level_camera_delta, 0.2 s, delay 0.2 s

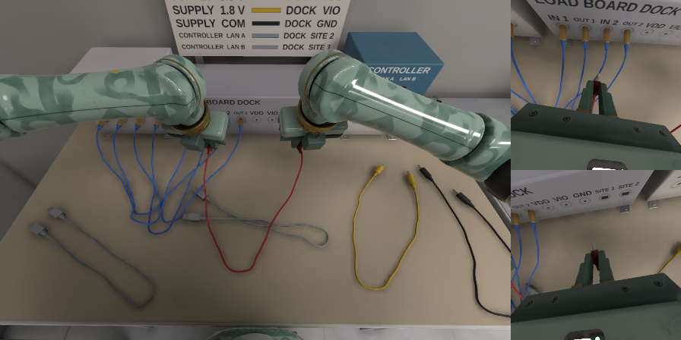R 96 373 353, -3 92 39, 100 0 8, 12. L -100 386 360, 7 92 39, 98 1 -19, 11. Base. Head 0 54. Camera 472, 0 80 59, 100 0 0

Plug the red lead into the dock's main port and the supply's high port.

R616508542500505500489 L590507554501480500489 E500499
